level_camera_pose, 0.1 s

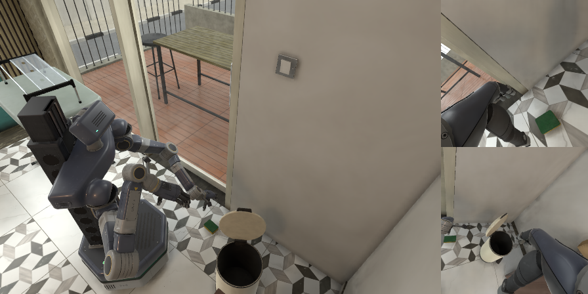R -179 887 651, 0 100 0, 99 0 12, 96, tips 15 -12 123, 21 106 124, 4 106 125, -13 107 122, -28 104 102. L -41 1413 1022, -1 100 0, -70 0 -71, 92, tips 15 7 124, 21 -100 126, 4 -101 125, -13 -101 121, -28 -100 105. Camera 1702, 1 66 75, 100 -2 0
R455722413500600500599500512096t500500500i500500500m500500500r500500500l500500500 L490853506499600500430500429092t500500500i500500500m500500500r500500500l500500500

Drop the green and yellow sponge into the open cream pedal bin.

R455726413500600500599500512096 L490858506499600500430500429093t501500500i500501500l500499500
